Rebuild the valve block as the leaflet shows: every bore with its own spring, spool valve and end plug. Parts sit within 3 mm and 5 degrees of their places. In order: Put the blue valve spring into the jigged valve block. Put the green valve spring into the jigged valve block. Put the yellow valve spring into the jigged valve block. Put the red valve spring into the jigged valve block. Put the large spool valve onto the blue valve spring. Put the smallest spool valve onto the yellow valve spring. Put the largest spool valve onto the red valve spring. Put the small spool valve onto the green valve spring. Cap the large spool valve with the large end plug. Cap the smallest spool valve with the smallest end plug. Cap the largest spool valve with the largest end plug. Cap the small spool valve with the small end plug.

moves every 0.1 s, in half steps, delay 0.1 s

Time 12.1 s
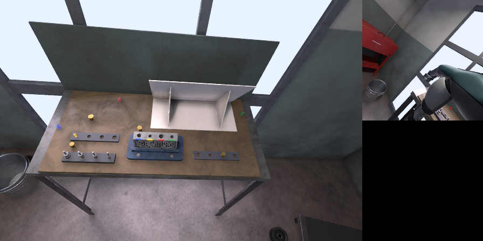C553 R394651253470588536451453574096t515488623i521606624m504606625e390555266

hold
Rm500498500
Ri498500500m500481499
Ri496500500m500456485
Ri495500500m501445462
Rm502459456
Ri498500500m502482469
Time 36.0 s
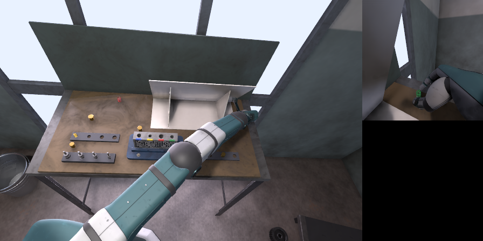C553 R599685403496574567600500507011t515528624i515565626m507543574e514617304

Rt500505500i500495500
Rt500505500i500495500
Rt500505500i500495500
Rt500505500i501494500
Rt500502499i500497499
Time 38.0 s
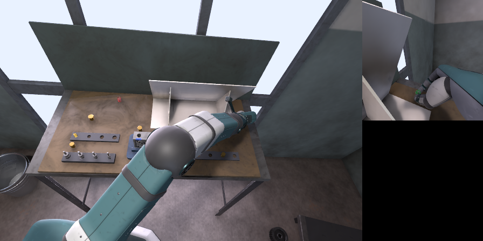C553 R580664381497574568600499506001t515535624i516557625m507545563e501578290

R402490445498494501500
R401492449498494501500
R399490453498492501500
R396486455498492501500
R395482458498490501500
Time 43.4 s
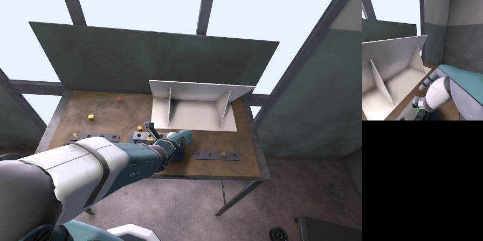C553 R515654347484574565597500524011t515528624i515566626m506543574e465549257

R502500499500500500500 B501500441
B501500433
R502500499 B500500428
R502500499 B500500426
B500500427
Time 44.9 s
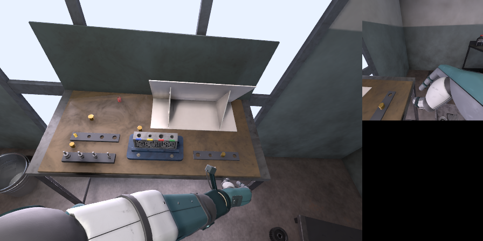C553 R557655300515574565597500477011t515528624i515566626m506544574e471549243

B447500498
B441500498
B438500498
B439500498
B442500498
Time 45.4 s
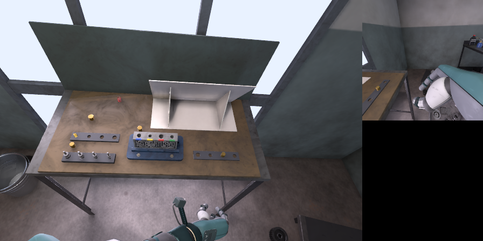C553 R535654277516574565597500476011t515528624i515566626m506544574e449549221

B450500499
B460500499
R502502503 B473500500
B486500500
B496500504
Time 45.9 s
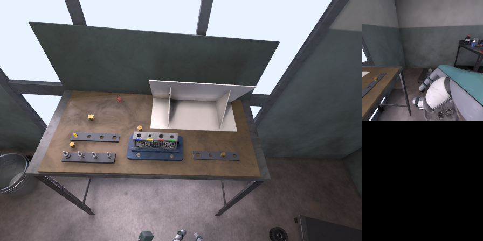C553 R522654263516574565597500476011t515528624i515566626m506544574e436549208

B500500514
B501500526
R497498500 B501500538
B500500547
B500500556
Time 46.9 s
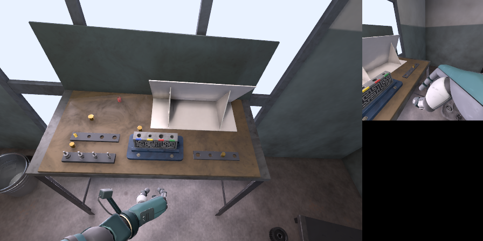C553 R488655299492574567599500512011t515528624i515566626m506544574e428549216

B500500579
B500500577
B500500574
B500500568
B501500561
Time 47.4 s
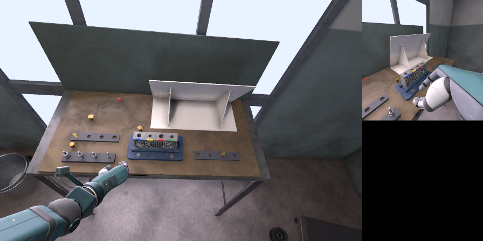C553 R455655316473574562592500540011t515528624i515566626m506544574e420549219

B501500553
R500500500 B500500544
B500500534
R502498499 B500500522
B500500511
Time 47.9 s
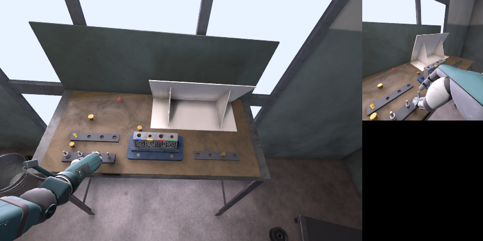C553 R436654321464574557585500553011t515528624i515566626m506544574e416549220

R503500500
hold
hold
R495486507
R488474517500496500500
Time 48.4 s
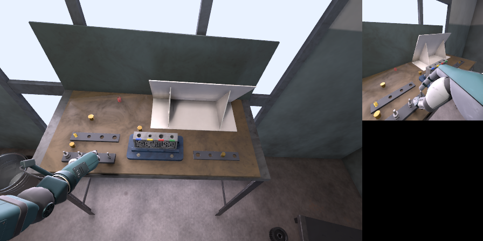C553 R435653322464574557584500554011t515528624i515566626m506544574e415549220

R474486538501492502500
R462508561501490502500
R453530573504488502500
R451544570504488502500
R450554565504488502500
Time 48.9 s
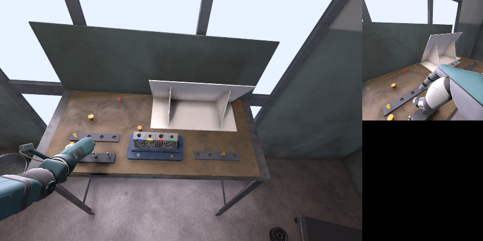C553 R425657337458573554579500561011t515528624i515566626m506544574e416553233

R452560561504490502500
R457564555502492503500
R460564547502494503500
R471554534501494502500
R481538521
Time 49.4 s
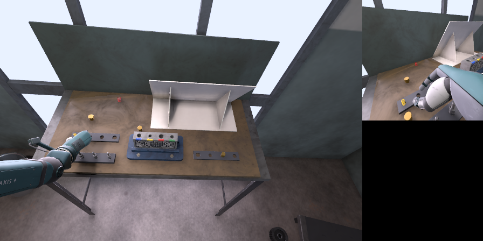C553 R414673350453571552574500567011t515528624i515566626m506544574e415564254

R489518509503498500500
R497506502
hold
hold
R490512510500498500500
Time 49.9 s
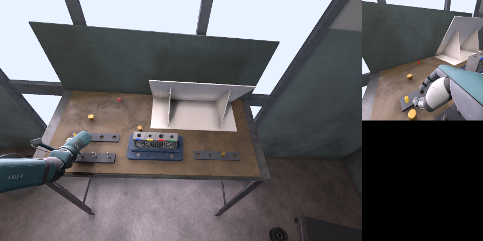C553 R413675352452571552574500568011t515528624i515566626m506544574e415565257

R479524522500496500500
R472534530498494501500
R472534530500494500500
R477528523
R482520516500498500500
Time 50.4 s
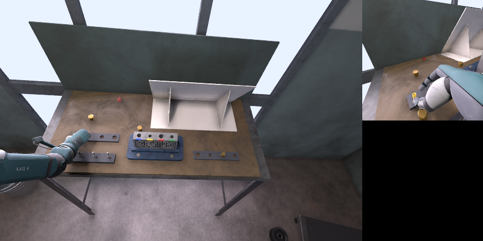C553 R407683358450571550571500571011t515528624i515566626m506544574e413572265

R489510509500498500500
R495506504
R498502501
hold
hold
Rt500505500i501493499
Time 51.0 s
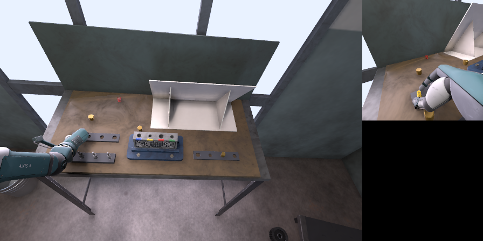C553 R405685360449571549570500572011t515528624i515566626m506544574e412574267

hold
Ri501493500
Rt500504500i500496500
Rt500504500i500496500
Rt500504500i500494500
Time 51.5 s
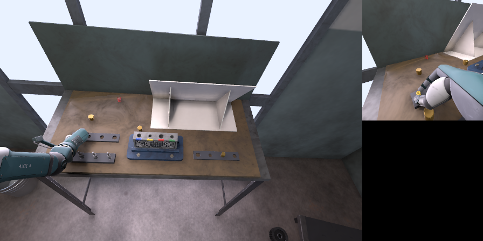C553 R405685360449571549570500572002t515534624i516558626m506544574e412574267

Rt500501499i500497499
Rt500505498i501493497m500500498
Rt501509497i502490496m500500497
Rt501511497m500500497
Rm500500497
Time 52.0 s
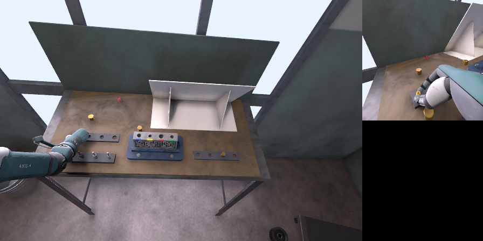C553 R405685360449571549570500572000t515535624i516555625m506544572e412574267

Ri501490496m500500497
R500496500m500500497
R500482500m500500497
R502466499
R513450497500502500500m500500497
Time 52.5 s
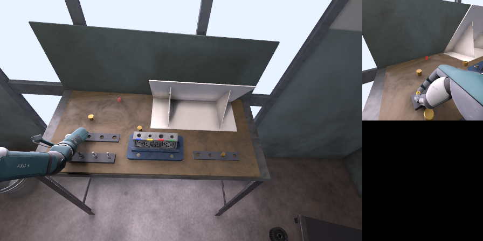C553 R405681360449571549570500571000t515535624i516555625m506544567e412572264

R529436495500506500500
R553432489500510500500m500500497
R573436483500514500500
R586446480500516500500
R593454479500518500500m500501498
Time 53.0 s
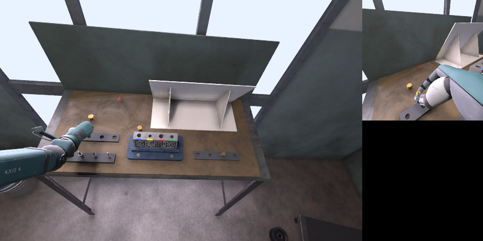C553 R421665356455571555577500564000t515535624i516555625m506544564e417562252

R596460480500520500500
R599464477500520500500
R602470478499520498500
R603472479499520498500
R605476478500520500500
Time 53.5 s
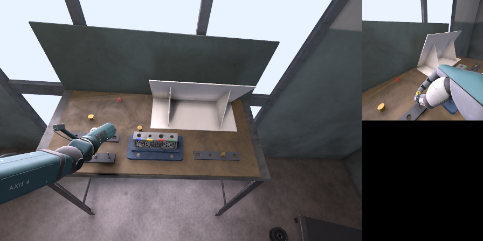C553 R447655351465571562587500549000t515535624i516555625m506545562e423558243

R605478475500520500500
R605484475500520500500
R607486477500520500500
R607494477499520498500
R602500478499518498500
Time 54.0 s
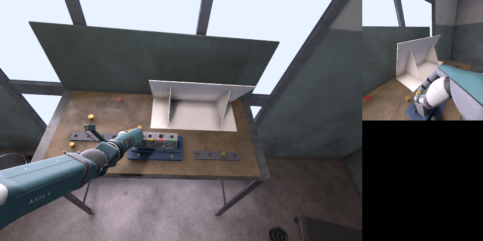C553 R474651345477571567595500532000t515535624i516555625m506545562e429557240

R586512480500516500500
R564518485500512500500
R538518490
R516510495
hold
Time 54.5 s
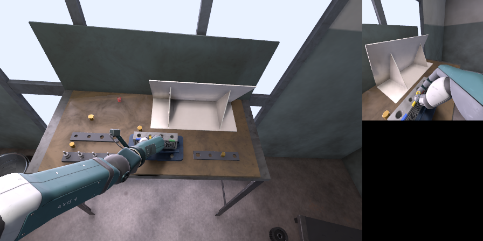C553 R489654342483571568597500524000t515535624i516555625m506545562e435560242

hold
hold
hold
R496506524500498500500
R492512545500494500500
R491518543
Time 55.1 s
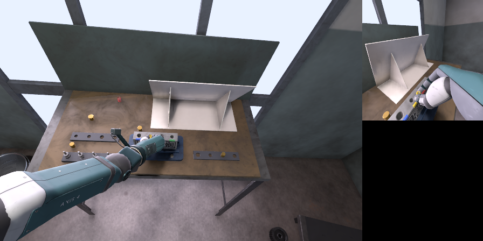C553 R488656346482571568597500526000t515535624i516555625m506545562e436562245

R494520528502498499500
R497514512502498499500
R498508504
hold
hold
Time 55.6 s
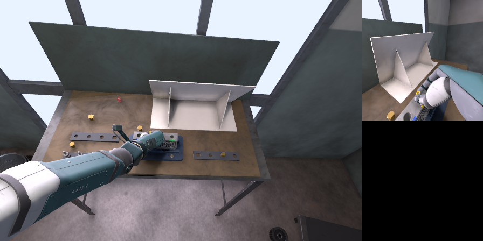C553 R487659350481571568596500528000t515535624i516555625m506545562e437564249

hold
R500502500
R500504500
R500506500
R500508500
R500506500
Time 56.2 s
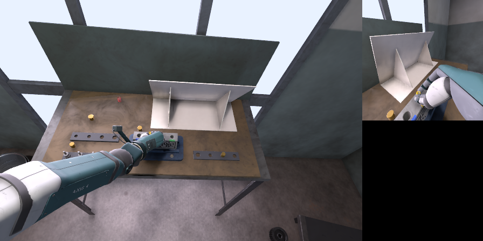C553 R487660350481571568596500528000t515535624i516555625m506545562e437565249

hold
hold
R500504500
R500510500
hold
hold
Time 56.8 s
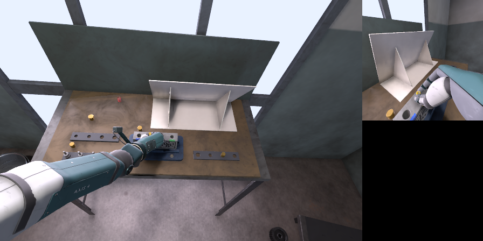C553 R487662350481571568596500528000t515535624i516555625m506545562e438566250

R500500500
hold
Rt501508498i501493498
R500498500t500503499i500498499
Rt500499500i500501500
R500498500t500496500i500503500
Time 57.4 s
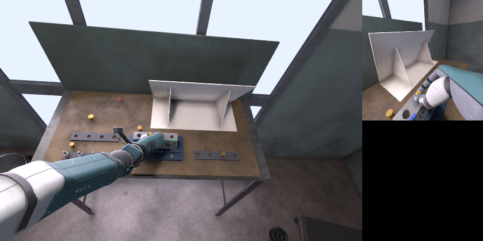C553 R487662350481571568596500528002t515534624i516557625m506545562e438566250

R500494500t500495500i499504500
R498478501t500489500i499512500m500499505
R493464508t500493500i499510500m500499504
R476464534501494502500t500496500m500499508
R457474565501488502500m500500505
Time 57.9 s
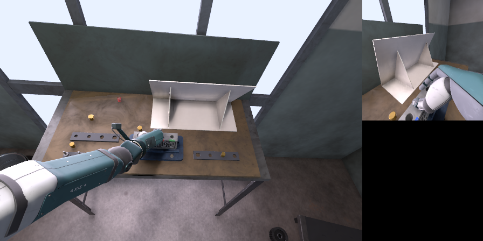C553 R485656353479570568596500529016t515525624i515568625m507544567e436564249

R443492583500486500500
R439506587500484500500m500500502
R439514587503486500500m500500502
R437520588503486500500m500500502
R438528585503486500500m500500502
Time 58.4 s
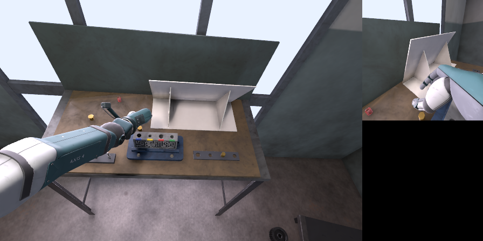C553 R469657376470570565591500542016t515525624i515569626m507544572e433572261

R439532584503488500500
R441536583504488502500m500500502
R442542582503490500500
R446550576501490502500
R452554569503492500500
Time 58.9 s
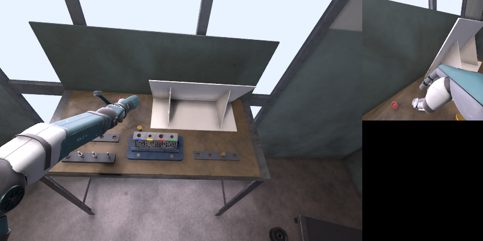C553 R453667398462569562586500551016t515525624i515569625m507543574e430588276

R464548551503494500500
R478538533
R490522516
hold
R500500500500500500500
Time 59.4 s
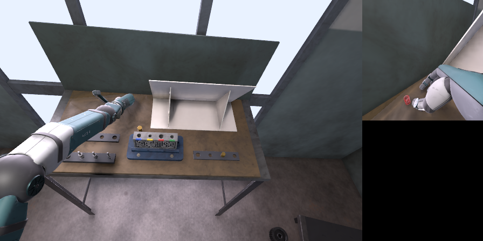C553 R448676406460568561584500554016t515525624i515569625m507543574e429599282

hold
hold
R492510512502498499500
R483522524
R478534533500496500500
R477534536500496500500
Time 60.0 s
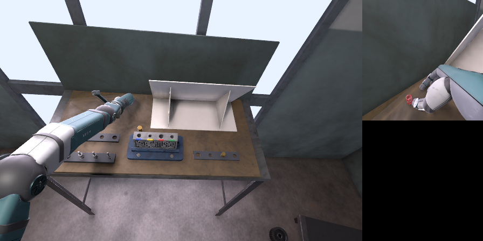C553 R446679410459568561583500556016t515525624i515569625m507543574e428605284

R481526528
R487518518500498500500
R492510512
R495506507
hold
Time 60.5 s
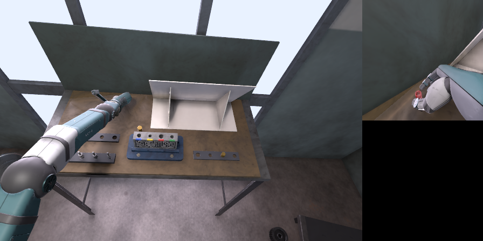C553 R442685416458568560582500558016t515525624i515569625m507543574e427614287

hold
hold
Rt500505500i500494500
hold
Ri500494500
Rt500504500i501494500
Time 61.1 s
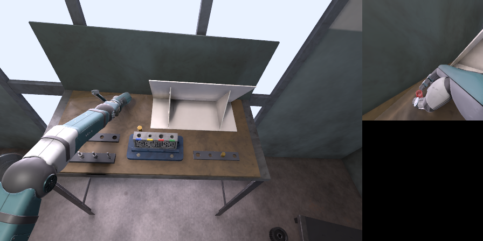C553 R441685416458568560582500558010t515529624i515564626m507544575e427614287

Rt500504500i501494500
Rt500504500i501494500
Rt500501499i500497499
Rt501505499i501494498m500500498
Rt501509497i502491496m500500497
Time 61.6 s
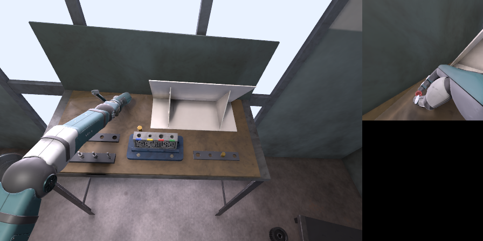C553 R441685416458568560582500558006t515531624i516559626m507544575e427614287

Rt501511497i502490497m500500497
Rt501512497i501490497m500500497
Rt501511497m500500497
R500492500m500500497
R500476500m500500497
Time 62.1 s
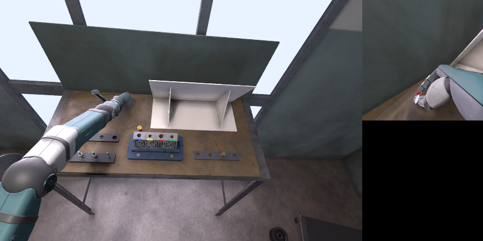C553 R441685416458568560582500558004t515532624i516558626m507544570e427613287

R505456493
R513440484500502500500m500500497
R528434468500504500500
R544436450500508500500m500500497
R556442435500510500500
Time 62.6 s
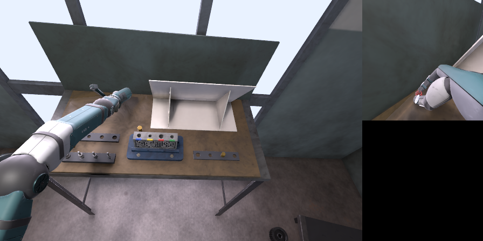C553 R446671411459568561583500556004t515532624i516558626m507544566e428598281

R560452427500510500500m500501498
R564462423497512500500
R566468422497512500500
R567470421500512500500
R567474421500514500500
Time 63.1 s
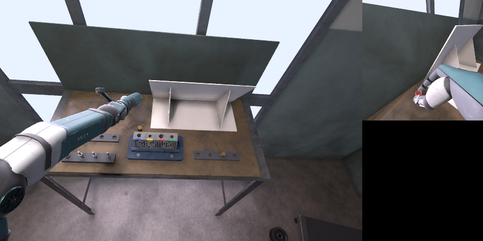C553 R463659391466568565589500546005t515532624i516558626m507545564e433579268

R567480421498514501500
R570484421498514501500
R572486420499514498500
R571490418499516498500
R571494418498516501500
